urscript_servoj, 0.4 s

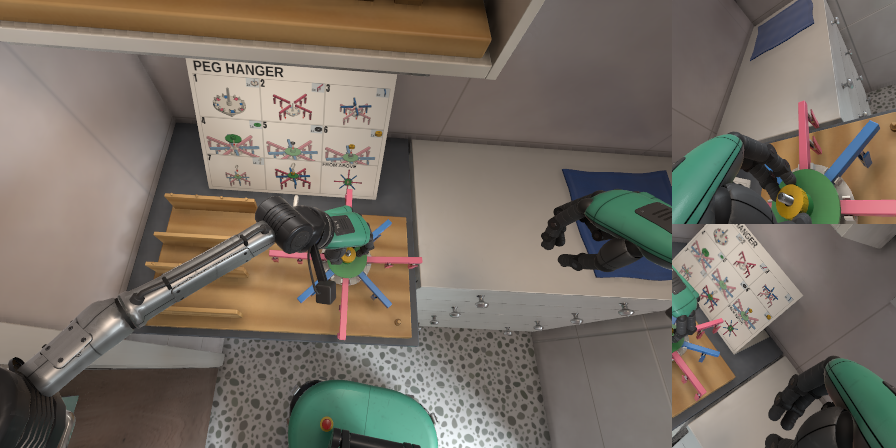R joints 107 49 -89 115 -97 69 -140, 450 -67 360, -1 0 -100, 86 50 -1, 10, tips 15 34 124, 24 59 125, 7 59 125, -10 40 66, -21 39 59. L joints 82 66 -96 106 96 -43 -22, 463 200 145, -1 1 -100, -57 82 1, 25, tips 22 -28 124, 24 -71 126, 4 -65 124, -9 -40 57, -22 -41 51. Torso joints 397. Base. Camera 257 216 747, 40 2 -92, 18 -98 6
servoj([1.8754, 0.8519, -1.5497, 2.0125, -1.6910, 1.1973, -2.4356]) # right
rq_move(229) # right
set_thumb([0.015, 0.034, 0.124]) # right
set_index([0.024, 0.059, 0.125]) # right
set_middle([0.007, 0.059, 0.125]) # right
set_ring([-0.010, 0.040, 0.066]) # right
set_little([-0.021, 0.039, 0.059]) # right
servoj([1.4338, 1.1577, -1.6837, 1.8432, 1.6806, -0.7429, -0.3891]) # left
rq_move(188) # left
set_thumb([0.022, -0.028, 0.124]) # left
set_index([0.024, -0.071, 0.126]) # left
set_middle([0.004, -0.065, 0.124]) # left
set_ring([-0.009, -0.040, 0.057]) # left
set_little([-0.022, -0.041, 0.051]) # left
set_torso([0.397])
set_base([0.000, 0.000, 0.0000])

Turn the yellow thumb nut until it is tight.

servoj([1.8749, 0.8490, -1.5503, 2.0091, -1.6913, 1.1972, -2.4361]) # right
rq_move(230) # right
set_little([-0.021, 0.039, 0.060]) # right
servoj([1.4340, 1.1373, -1.6267, 1.7232, 1.8324, -0.8419, -0.6079]) # left
rq_move(155) # left
set_thumb([0.016, -0.021, 0.125]) # left
set_index([0.024, -0.073, 0.126]) # left
set_middle([0.006, -0.075, 0.125]) # left
set_ring([-0.010, -0.040, 0.063]) # left
set_little([-0.021, -0.040, 0.057]) # left
set_base([0.000, 0.000, 0.0001])
